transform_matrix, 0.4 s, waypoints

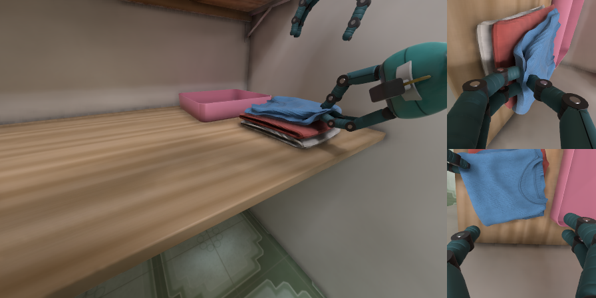R 652 -212 1033, 5 21 -98, 73 66 17, 106, tips 0 -62 146, 12 60 147, -12 61 147. L 499 -202 878, 79 30 -53, 46 27 84, 3, tips 0 14 146, 12 -7 148, -12 -6 147. Base. Head 2 28. Camera 189 3 954, 88 3 -47, 3 -100 0
right matrix: -0.684 0.728 0.047 0.652 0.720 0.663 0.206 -0.212 0.119 0.175 -0.977 1.033; gripper: 0.106; thumb: 0.000 -0.062 0.146; index: 0.012 0.060 0.147; middle: -0.012 0.061 0.147
left matrix: -0.401 0.463 0.790 0.499 0.913 0.273 0.303 -0.202 -0.075 0.843 -0.533 0.878; gripper: 0.003; thumb: 0.000 0.014 0.146; index: 0.012 -0.007 0.148; middle: -0.012 -0.006 0.147
base: 0.000 0.000 0.000
head: 0.034 0.489

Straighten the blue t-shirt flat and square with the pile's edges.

right matrix: -0.684 0.728 0.047 0.652 0.720 0.663 0.206 -0.212 0.118 0.174 -0.978 1.033; thumb: 0.000 -0.063 0.146; middle: -0.012 0.060 0.147
left matrix: -0.395 0.459 0.796 0.496 0.916 0.259 0.305 -0.197 -0.066 0.850 -0.522 0.878; gripper: 0.000; thumb: 0.000 -0.006 0.137; index: 0.012 0.011 0.140; middle: -0.012 0.008 0.140
head: 0.033 0.489
